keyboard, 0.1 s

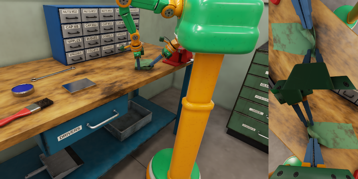R 130 372 1036, -66 74 13, 12 -6 99, 2. L 45 390 1024, 16 93 34, 10 33 -94, 14. Camera 1293, 2 48 88, 100 -4 0

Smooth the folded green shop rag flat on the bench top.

R> x2
